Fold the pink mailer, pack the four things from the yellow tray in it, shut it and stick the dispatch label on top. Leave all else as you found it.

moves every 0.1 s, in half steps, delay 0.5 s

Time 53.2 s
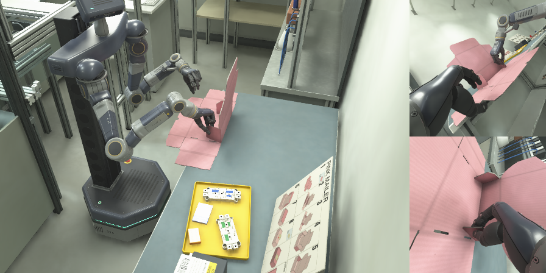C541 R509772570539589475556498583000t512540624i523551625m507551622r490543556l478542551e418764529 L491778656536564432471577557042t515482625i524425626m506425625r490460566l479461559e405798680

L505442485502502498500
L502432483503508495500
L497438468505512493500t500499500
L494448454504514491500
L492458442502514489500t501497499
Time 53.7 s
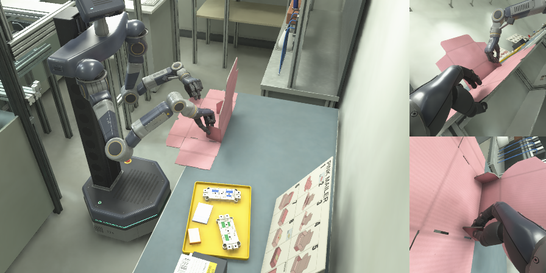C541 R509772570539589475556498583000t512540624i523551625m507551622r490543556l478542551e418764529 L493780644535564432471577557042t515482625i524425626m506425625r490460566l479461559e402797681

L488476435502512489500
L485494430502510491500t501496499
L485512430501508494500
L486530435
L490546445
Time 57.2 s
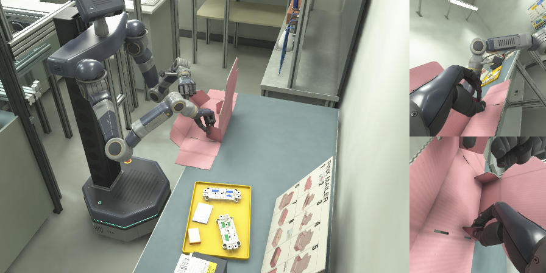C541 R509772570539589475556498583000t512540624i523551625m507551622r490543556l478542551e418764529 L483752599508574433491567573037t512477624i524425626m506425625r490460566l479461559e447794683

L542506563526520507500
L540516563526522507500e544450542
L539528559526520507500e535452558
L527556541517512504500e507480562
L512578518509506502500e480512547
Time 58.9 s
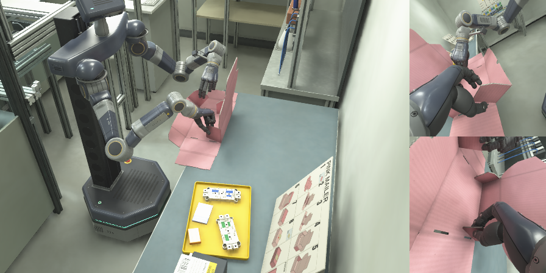C541 R509772570539589475556498583000t512540624i523551625m507551622r490543556l478542551e418764529 L502763630482594472515531594041t515481624i524425626m506425625r490460566l479461559e473774701

Lt500496500i500506500m500505500
Lt500495500i500506500m500505500
Lt500495500i500506500m500505500
Lt500495500i500507500m500505500
Lt500495500i500507500m500505500
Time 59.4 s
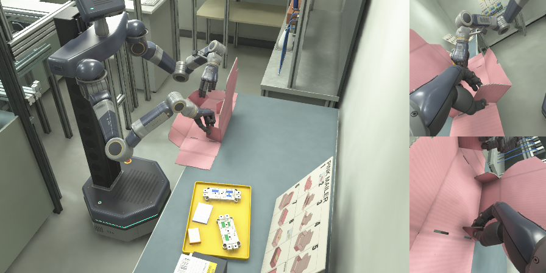C541 R509772570539589475556498583000t512540624i523551625m507551622r490543556l478542551e418764529 L502763630482594472515531594024t515474624i524435626m506434625r490460566l479461559e473774701

Lt500495500i499506500m500505500
Lt500495500i499504499m500505500
Lt499495500m500505500
L507504494504502499500t500493497i499506498m500503498
L517510484510508498500t502477490i496514495m499509494r500499498l500500498
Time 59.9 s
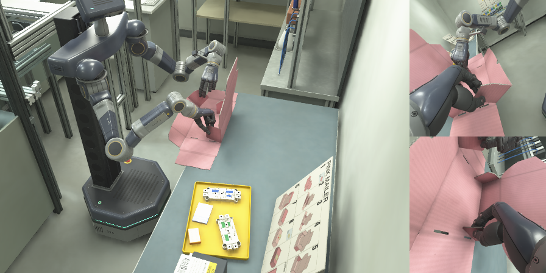C541 R509772570539589475556498583000t512540624i523551625m507551622r490543556l478542551e418764529 L502763630482594472515531594007t515466625i524446626m506442626r490460566l479461559e473774701

L524516476512514499500t505463479i494522490m499516489r500500497
L527518476512518497500t506460475i493524487m499518488l501500497
L527522476510520498500t506460476i493525487m499518489r500500497
L526526476504522499500t505461476r500500497l501499498
L524530478500522498500t504461477m498519488r500500497l500500498
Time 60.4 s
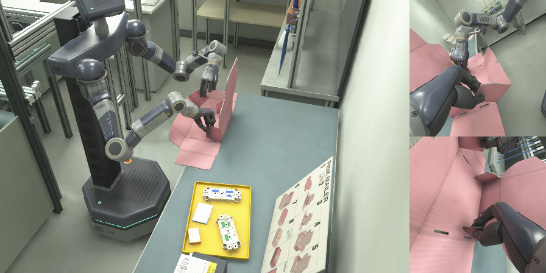C541 R509772570539589475556498583000t512540624i523551625m507551622r490543556l478542551e418764529 L503763629482595474516529594000t515462624i524448626m506447625r490460566l479461559e474773701

L522536479496524499500t502461477r500500497l500500498
L517538482494520499500
L508534490m498518488r500499497l500499498
L501532496496502499500
L500534500
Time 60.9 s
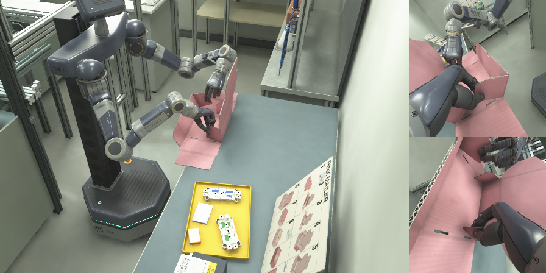C541 R509772570539589475556498583000t512540624i523551625m507551622r490543556l478542551e418764529 L509767624479597486534521592000t519460623i525449626m507449625r490460561l479460556e482764694

R501530494500498508500 L498534500t503460475i491524487m499518487r499499499l500499498
R500514492500496508500
R497504488500490508500
R494500483501480506500 Lt503461476r500499499l500499500
R493498477500474502500
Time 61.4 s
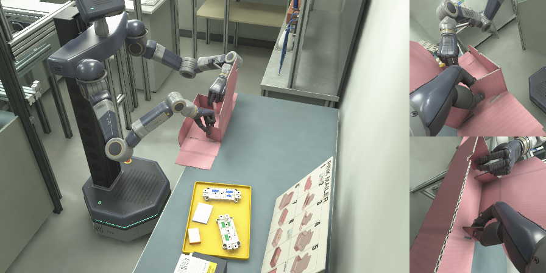C541 R509772570539589475556498583000t512540624i523551625m507551622r490543556l478542551e418764529 L512772621478596486544523587000t519460623i525449626m505449625r491459557l479460552e484762690

R493498477500470502500
R493500479500468502500
R495500478500468502500
R496498482500474502500
R498500490500486500500
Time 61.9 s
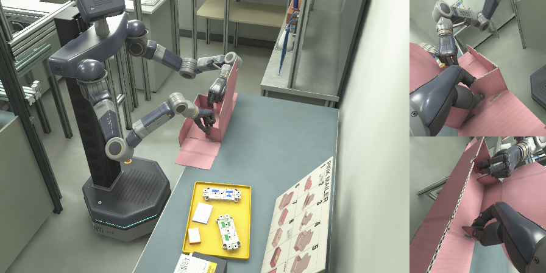C541 R507771568540590480544500590000t513540624i523551625m507551623r490543556l478542551e417762528 L512772621480597485545523586000t519459623i525449626m506448625r490458556l479458550e483763690

hold
hold
Rt505534482i496483492m498485492 L497532503
R502498500t502514495i499493497m499494497 L497536503
Rt500499500i500501500m501500500 L497538503
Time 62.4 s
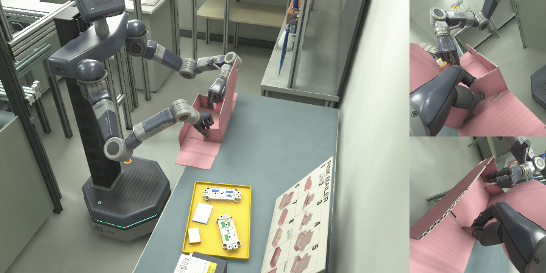C541 R506771564543590490522500598000t513540624i523551625m507552623r490543556l478542551e417761527 L512772621480597484545523586000t519459623i525449626m506448625r490458556l479458550e483763690

R502496498t500498500i500502500m501502500 L497540503
Rt500497500i500503500m500503500
R502492500t500497500i500503500m500503500
R498456498500500502500t501490500i501513499m500511500r500499502l500499501e512468487
R491422496502502502500t501482500i499520499m500520500r500498506l500498505e514452481
R480426492513508501500t501479500i500522500m499522501r500499504l500499504
